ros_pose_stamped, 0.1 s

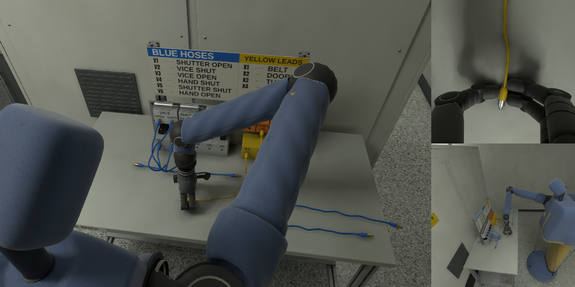R 630 -63 2, 0 0 -100, -98 -18 0, 11, tips 0 -18 158, 15 16 160, -15 16 160. Base. Camera -105 -270 1073, 70 10 -71, 14 -99 0
pose: {position: {x: 0.6301, y: -0.0630, z: 0.0019}, orientation: {x: 0.769, y: -0.640, z: -0.001, w: 0.001}}
gripper: {position: 0.0112}
thumb: {thumb_x: 0.0000, thumb_y: -0.0176, thumb_z: 0.1583}
index: {index_x: 0.0152, index_y: 0.0157, index_z: 0.1598}
middle: {middle_x: -0.0152, middle_y: 0.0163, middle_z: 0.1599}
base: {forward: 0.0000, left: 0.0000, turn_left: 0.000}

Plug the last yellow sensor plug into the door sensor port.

pose: {position: {x: 0.6297, y: -0.0632, z: -0.0003}, orientation: {x: 0.768, y: -0.640, z: -0.001, w: 0.002}}
gripper: {position: 0.0115}
thumb: {thumb_x: 0.0000, thumb_y: -0.0200, thumb_z: 0.1584}
index: {index_x: 0.0152, index_y: 0.0108, index_z: 0.1598}
middle: {middle_x: -0.0152, middle_y: 0.0174, middle_z: 0.1599}
